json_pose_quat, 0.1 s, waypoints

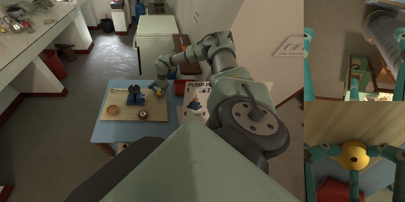R 459 -462 29, 0 0 -100, 84 -54 0, 47, tips 0 -33 137, 27 15 137, -27 15 136. L 421 230 428, 0 0 -100, 0 -100 0, 142, tips 0 82 147, 71 -41 147, -71 -41 147. Base. Head -41 53. Camera 82 -51 665, 45 -40 -80, -66 -75 0
{"right": {"position": [0.459, -0.462, 0.029], "rotation": [0.001, -0.877, -0.481, -0.002], "gripper": 0.047, "thumb": [0.000, -0.033, 0.137], "index": [0.027, 0.015, 0.137], "middle": [-0.027, 0.015, 0.136]}, "left": {"position": [0.421, 0.230, 0.428], "rotation": [0.000, -1.000, -0.001, 0.001], "gripper": 0.142, "thumb": [0.000, 0.082, 0.147], "index": [0.071, -0.041, 0.147], "middle": [-0.071, -0.041, 0.147]}, "base": [0.000, 0.000, 0.000], "head": [-0.720, 0.918]}

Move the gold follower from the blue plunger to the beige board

{"right": {"rotation": [0.000, -0.877, -0.481, -0.002], "gripper": 0.032, "thumb": [0.000, -0.025, 0.134], "index": [0.019, 0.010, 0.134], "middle": [-0.018, 0.009, 0.132]}, "left": {"position": [0.420, 0.230, 0.429]}}
